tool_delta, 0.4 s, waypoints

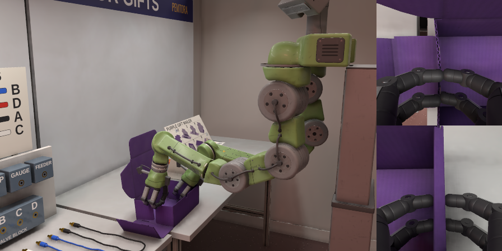R -39 613 1508, -48 85 20, 39 0 92, 11, tips 18 -13 129, 18 14 129, -18 14 128, -18 -14 129. L -131 566 1292, -17 98 8, 44 0 90, 0, tips 18 10 130, 18 -2 127, -18 -5 126, -18 7 132. Base. Camera 635, 0 20 98, 100 0 0

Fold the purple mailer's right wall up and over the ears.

R496501507500501500501t500500500i500501500m500500500r500499499 L495500512500499500501t500498499i500500502m500501503r500491496 B500500500
